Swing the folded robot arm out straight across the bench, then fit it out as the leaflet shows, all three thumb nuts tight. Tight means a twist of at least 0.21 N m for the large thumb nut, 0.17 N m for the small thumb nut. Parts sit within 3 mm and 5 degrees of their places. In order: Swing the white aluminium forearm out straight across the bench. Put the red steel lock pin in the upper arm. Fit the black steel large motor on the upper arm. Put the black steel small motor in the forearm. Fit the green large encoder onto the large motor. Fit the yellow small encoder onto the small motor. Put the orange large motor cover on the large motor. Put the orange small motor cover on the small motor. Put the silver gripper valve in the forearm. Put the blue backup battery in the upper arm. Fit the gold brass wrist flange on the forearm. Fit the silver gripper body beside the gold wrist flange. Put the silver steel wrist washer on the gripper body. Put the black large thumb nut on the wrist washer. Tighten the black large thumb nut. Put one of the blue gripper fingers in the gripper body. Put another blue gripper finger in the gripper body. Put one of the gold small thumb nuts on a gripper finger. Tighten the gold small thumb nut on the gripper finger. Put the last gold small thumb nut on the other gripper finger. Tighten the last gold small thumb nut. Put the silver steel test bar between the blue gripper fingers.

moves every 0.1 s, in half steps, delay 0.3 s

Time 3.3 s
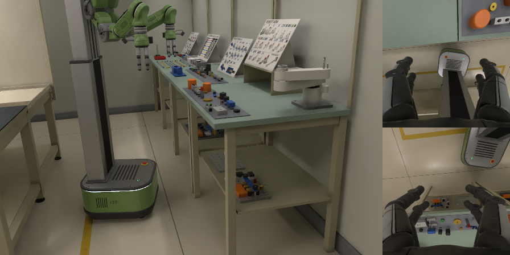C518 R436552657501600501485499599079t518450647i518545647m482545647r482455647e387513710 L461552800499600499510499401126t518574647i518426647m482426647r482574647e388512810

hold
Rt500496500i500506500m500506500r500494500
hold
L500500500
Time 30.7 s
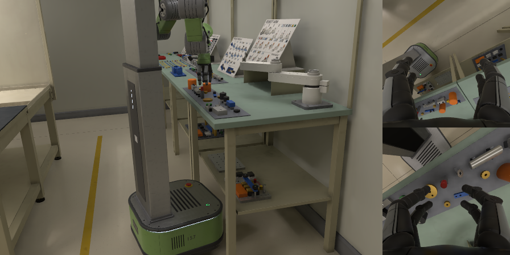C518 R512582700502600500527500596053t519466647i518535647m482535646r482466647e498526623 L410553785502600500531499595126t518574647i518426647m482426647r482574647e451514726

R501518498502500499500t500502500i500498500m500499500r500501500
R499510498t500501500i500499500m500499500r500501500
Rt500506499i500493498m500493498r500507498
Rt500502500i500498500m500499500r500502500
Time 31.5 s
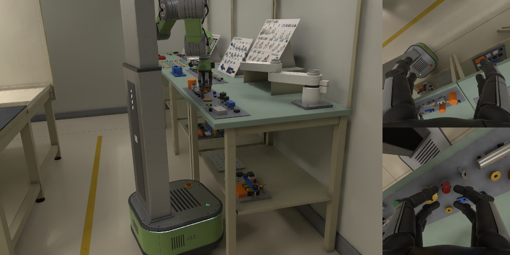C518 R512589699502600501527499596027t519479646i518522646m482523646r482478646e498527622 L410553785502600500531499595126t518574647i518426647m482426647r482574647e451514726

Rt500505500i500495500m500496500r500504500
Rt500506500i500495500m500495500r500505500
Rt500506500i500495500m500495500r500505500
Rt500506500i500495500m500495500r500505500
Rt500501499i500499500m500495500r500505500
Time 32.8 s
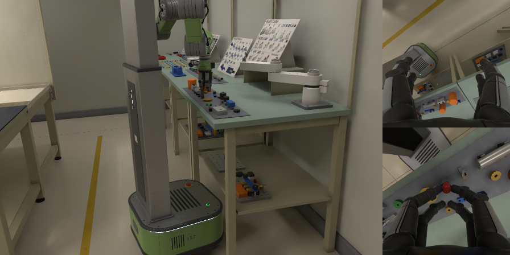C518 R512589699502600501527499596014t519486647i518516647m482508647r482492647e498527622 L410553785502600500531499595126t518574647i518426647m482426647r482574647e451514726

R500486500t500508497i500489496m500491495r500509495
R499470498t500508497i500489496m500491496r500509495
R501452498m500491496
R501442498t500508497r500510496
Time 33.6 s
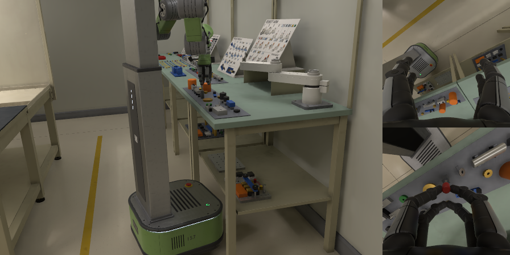C518 R512579699502600501527498596011t519487646i518514647m482506646r482495646e498525622 L410553785502600500531499595126t518574647i518426647m482426647r482574647e451514726

Ri500483493m500486493r500515492
Rm500485493
R505500496t500512495i500482492m500485492
R520496488500502500500m500484492r500516492
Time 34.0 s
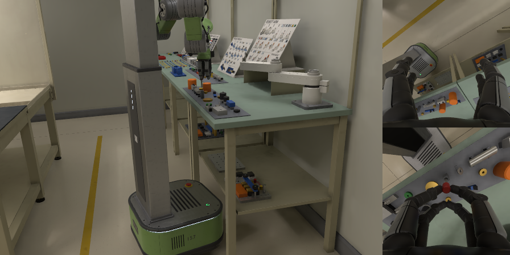C518 R512575699502600501527499596010t519487646i518514646m482506646r482495646e498524623 L410553785502600500531499595126t518574647i518426647m482426647r482574647e451514726

R540494478500504500500
R566490462500506500500
R589486448500510500500
R603482437500512500500
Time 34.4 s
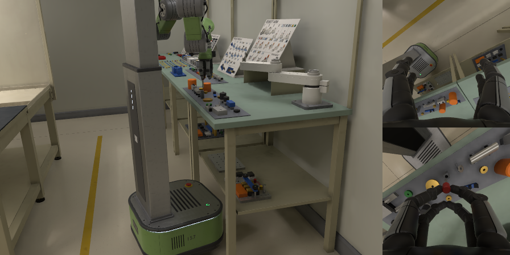C518 R516574697502600501528499596010t519487646i518514646m482506645r482495646e498523621 L410553785502600500531499595126t518574647i518426647m482426647r482574647e451514726

R610480435499514498500
R610482435499514498500
R608482434498514499500e503482518 Le500502500
R608480434498514499500
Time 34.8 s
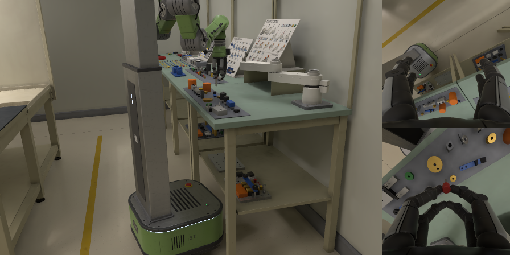C518 R536571685501600501536498593010t519488646i518514646m482506645r482495646e496522619 L410553785502600500531499595126t518574647i518426647m482426647r482574647e451514726

R609478436498516499500
R608478434498516499500
R610476433499516496500
R607474432499514496500
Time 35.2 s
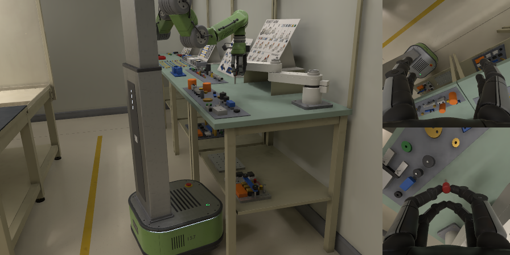C518 R559567671501600501545499589010t519488646i518514646m482506645r482495646e498518624 L410553785502600500531499595126t518574647i518426647m482426647r482574647e451514726

R607474432498514499500
R607474432498514499500
R607474432499514498500
R607472432499514498500
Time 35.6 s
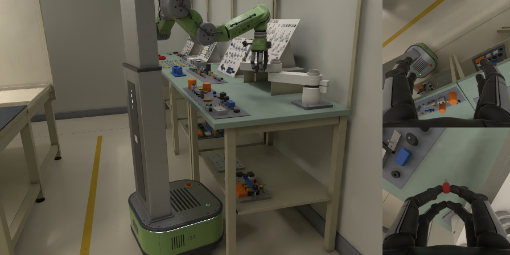C518 R582562656501600500555499584010t519488646i518514646m482506645r482495646e511516629 L410553785502600500531499595126t518574647i518426647m482426647r482574647e451514726

R607474432499514498500
R607474432499514498500
R606474433498512499500
R601476438497512497500e587456486 Le500502500
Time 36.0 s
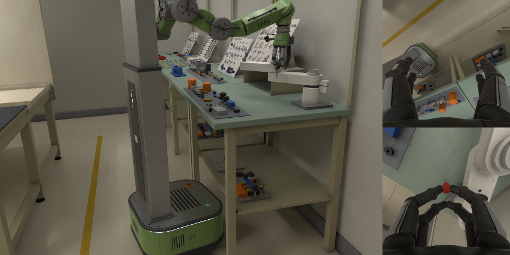C518 R604557642501600500563499578010t519488646i518513646m482506645r482495646e529511629 L410553785502600500531499595126t518574647i518426647m482426647r482574647e451514726

R593480447499510496500
R579486457501510496500
R569490466499508498500
R566496475499508498500
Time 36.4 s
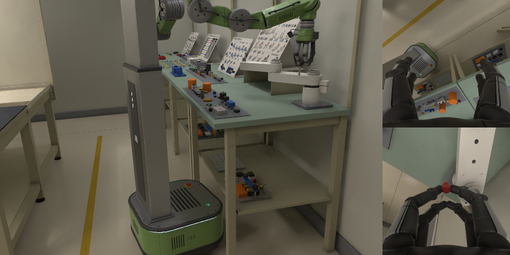C518 R626552629501600499570500572010t519488646i518513646m482506645r482495646e549502626 L411553785502600500531499595126t518574647i518426647m482426647r482574647e451515726

R566502485499508496500
R562514499499508496500
R554522514501508498500
R538526523
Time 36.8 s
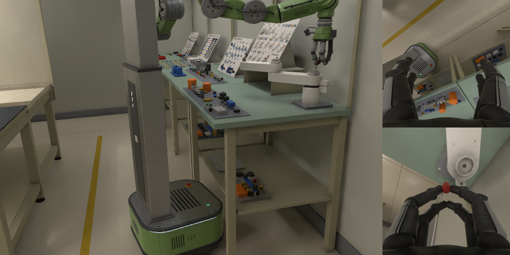C518 R640552623501600499574500567010t519488646i518513646m482506645r482495646e562495624 L410553785502600500531499595126t518574647i518426647m482426647r482574647e451515726

R524522524
R509512518
R501502510
hold
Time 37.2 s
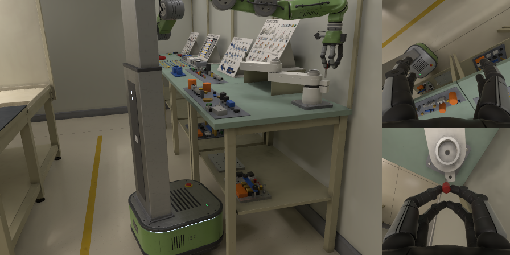C518 R649558626500600499576500565010t519488646i518513646m482506645r482495646e571489625 L411553785501600500531499595126t518574647i518426647m482426647r482574647e451515726

R498498501499500498500
hold
R498502501t500513494i500482493
R499506502
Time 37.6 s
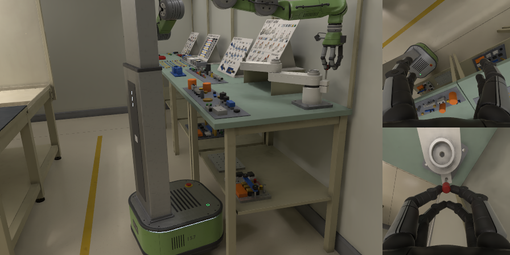C518 R650558627502600499576499565010t519488646i518513646m482506645r482495646e571489625 L410553785502600500531499595126t518574647i518426647m482426647r482574647e451515726

R499506502
R498506501
R498506499
R498506499
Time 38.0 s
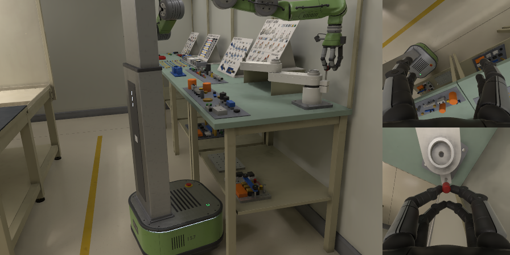C518 R650559627502600499576499565010t519488646i518514647m482506645r482495646e571490626 L410553785501600500531499595126t518574647i518426647m482426647r482574647e451515726

R498504501
R498504501
R498502501
R498500499
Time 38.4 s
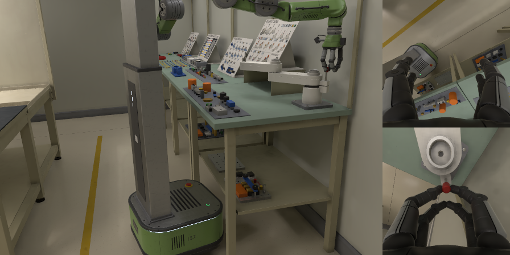C518 R650561627502600499576499565010t519488646i518514647m482506645r482495646e571490626 L410553785501600500531499595126t518574647i518426647m482426647r482574647e451515726

hold
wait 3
R496498501
R494498502
hold
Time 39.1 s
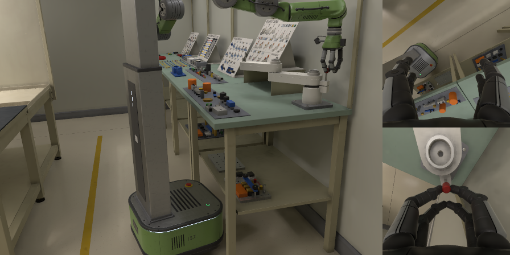C518 R650561627502600499576499565010t519488646i518514647m482506645r482495646e571490626 L410553785501600500531499595126t518574647i518426647m482426647r482574647e451515726

hold
R498498499
hold
R498508499
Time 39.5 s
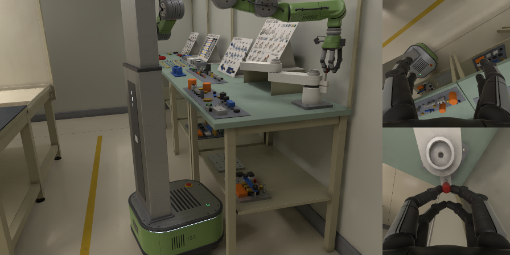C518 R649561628502600499576499565010t519488646i518514647m482506645r482495646e571490626 L410553785501600500531499595126t518574647i518426647m482426647r482574647e451515726

R498518501
R498524501
R498524501
R498524499
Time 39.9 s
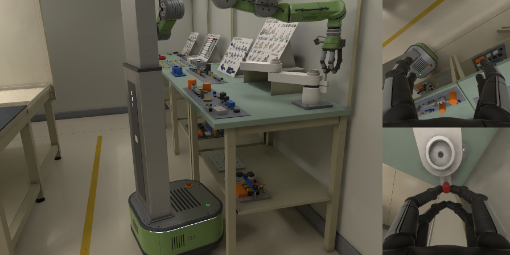C518 R649564628502600499576499565010t519488646i518514647m482506645r482495646e571491626 L410553785501600500531499595126t518574647i518426647m482426647r482574647e451515726

R498522499
R498516499
R498510499
R498504499
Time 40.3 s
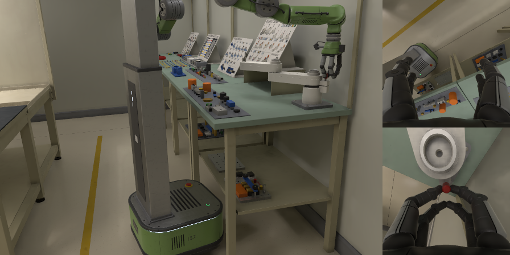C518 R650569628502600499576499565010t519488646i518514647m482506645r482495646e572490626 L410553785501600500531499595126t518574647i518426647m482426647r482574647e451515726

hold
hold
Rt500510496i500486494m500488494r500512494
Rt500503498i500495498m500496498r500504498
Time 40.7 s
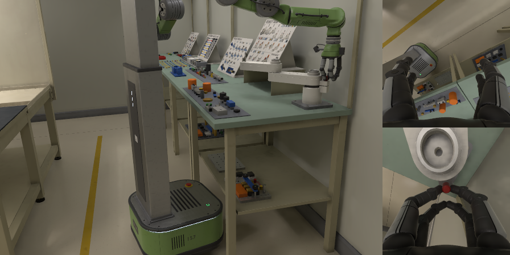C518 R650570628502600499576499565012t519486646i518514647m482507646r482494646e573490626 L410553785501600500531499595126t518574647i518426647m482426647r482574647e451515726

Rt500499500i500501500m500501500r500499500
Rt500499500i500501500m500501500r500499500
Rt500498500i500502500m500502500r500498500
Rt500498500i500502500m500502500r500498500
Rt500494500i500506500m500507500r500493500
Rt500489500i500510499m500515500r500484500
Rt500485500i500514499m500520500r500479500
Ri500511500m500517501r500482501
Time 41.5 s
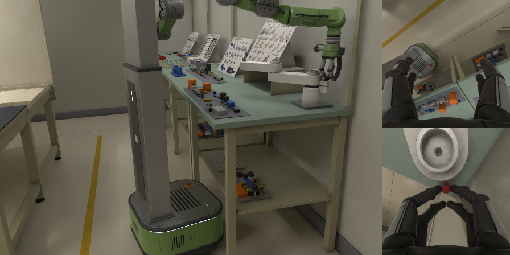C518 R650571628502600499576499565018t519483646i518517647m482510646r482491646e572490626 L410553785501600500531499595126t518574647i518426647m482426647r482574647e451515726

Rt500495500
Rt500499500
hold
hold
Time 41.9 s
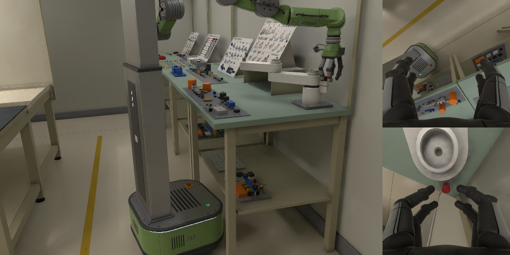C518 R650571628502600499576499565045t519469646i518530647m482529647r482471647e572490626 L410553785501600500531499595126t518574647i518426647m482426647r482574647e451515726

R498496501
R498478501
R494458500
R480442504
R460436512500496500500
R428444525500480500500
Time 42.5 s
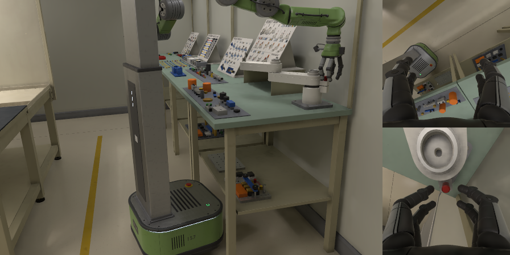C518 R650568628502600499576499565045t519469646i518531647m482530647r482469647e571491626 L410553785501600500531499595126t518574647i518426647m482426647r482574647e451515726

R400462537501464502500
R385486541499456504500
R380502540499454504500
R379514541499454502500
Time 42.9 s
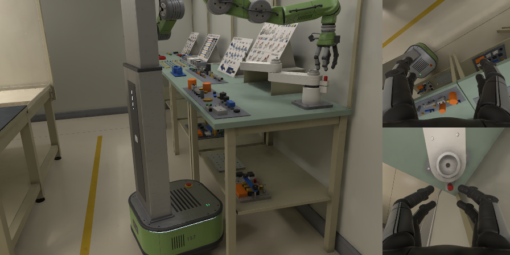C518 R639556631503600500570498572045t519469646i518531647m482530647r482469647e557501628 L410553785501600500531499595126t518574647i518426647m482426647r482574647e451515726

R377522543501452502500
R379528543499450504500
R381530542499450504500
R382534544501448504500
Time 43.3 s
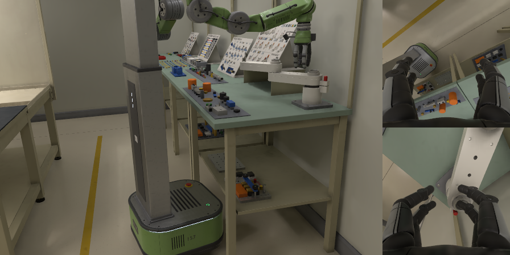C518 R614556641504600500542498591045t519469646i518531647m482530647r482469647e534510630 L410553785501600500531499595126t518574647i518426647m482426647r482574647e451515726

R382536544501446504500
R383538544501446502500
R388538544501446502500
R386542545501446502500
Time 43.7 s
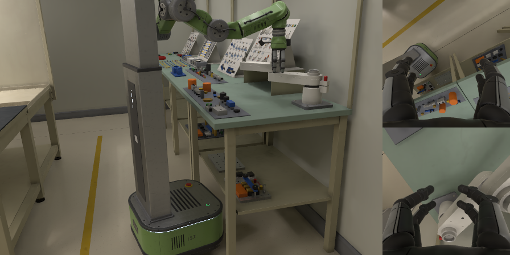C518 R589563651503600501506499600045t519469646i518531647m482530647r482469647e512516628 L410553785501600500531499595126t518574647i518426647m482426647r482574647e451515726

R386542547501446502500
R386542547501450502500
R390540546501454502500
R401538541501462502500
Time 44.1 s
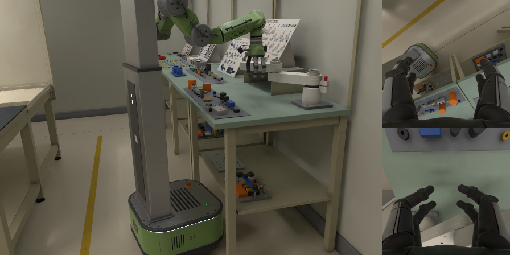C518 R565571662502600501467500595045t519469646i518531647m482530647r482469647e495518622 L410553785501600500531499595126t518574647i518426647m482426647r482574647e451515726

R416534534502472501500
R438526524502484501500
R457518516
R477510508
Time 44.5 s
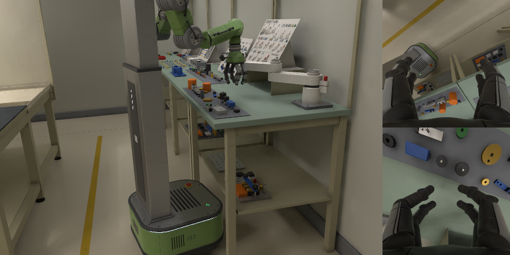C518 R542579671502600501440500580045t519469646i518531647m482530647r482469647e489520613 L410553785502600500531499595126t518574647i518426647m482426647r482574647e451515726

hold
hold
R500500500501500502500
hold
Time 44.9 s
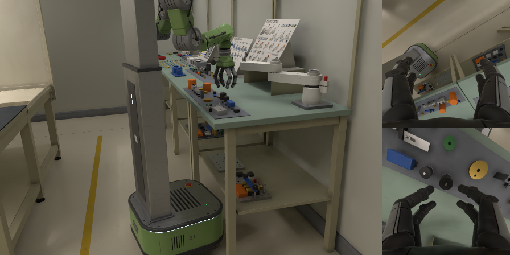C518 R534582675501600501436500577045t519469646i518531647m482530647r482469647e489520610 L410553785502600500531499595126t518574647i518426647m482426647r482574647e451515726

hold
hold
hold
R501500498
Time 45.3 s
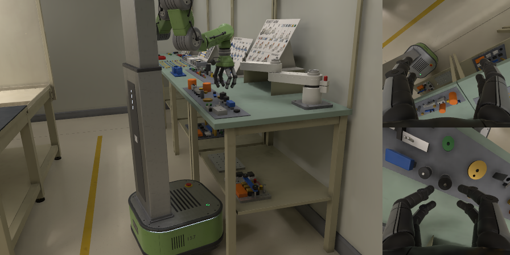C518 R534582675501600502436499577045t519469646i518531647m482530647r482469647e489520611 L410553785502600500531499595126t518574647i518426647m482426647r482574647e451515726

R504502499
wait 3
R501516498
R501532496
R501540496
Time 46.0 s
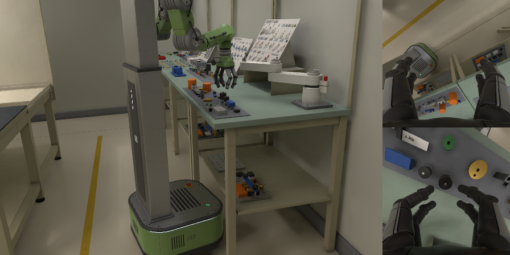C518 R535583675501600502436499577045t519469646i518531647m482530647r482469647e489521611 L410553785502600500531499595126t518574647i518426647m482426647r482574647e451515726

R499540498
R502532499
R499524498
R499514498
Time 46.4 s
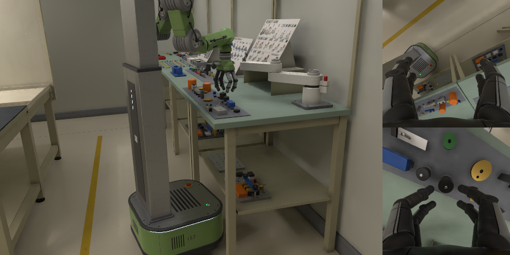C518 R535589675500600501436499577045t519469646i518531647m482530647r482469647e489523611 L410553785502600500531499595126t518574647i518426647m482426647r482574647e451515726

hold
hold
hold
Rt500505500i500495500m500495500r500506500
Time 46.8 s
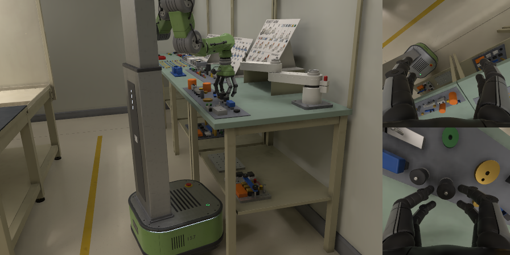C518 R535594675501600502436499577045t519469646i518531647m482530647r482469647e489523611 L410553785502600500531499595126t518574647i518426647m482426647r482574647e451515726

hold
Rt500505500i500495500m500495500
Rt500505500i500495500m500495500r500506500
Rt500505500i500495500m500495500r500506500
Rt500505500i500495500m500495500r500506500
Rt500499500i500499500m500495500r500506500
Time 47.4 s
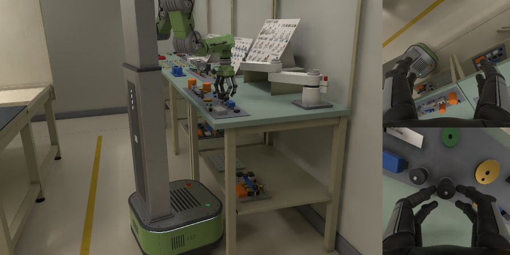C518 R535594675501600502436499577035t519475646i518526647m482525647r482475647e489523611 L410553785502600500531499595126t518574647i518426647m482426647r482574647e451515726

Rm500495500r500506500
Rm500495500r500506500
Rm500495500r500506500
Rm500495500r500506500
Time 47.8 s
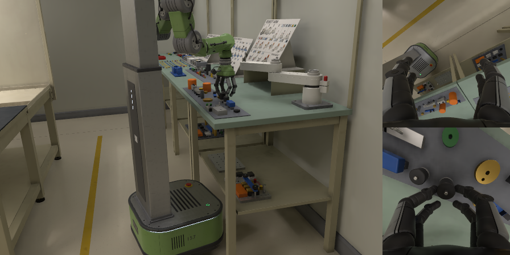C518 R535594675501600502436499577032t519476647i518524647m482520647r482482647e489523611 L410553785502600500531499595126t518574647i518426647m482426647r482574647e451515726

Rm500495500r500506500
Rm500495500r500506500
Rm500494500r500506500
Rm500494500
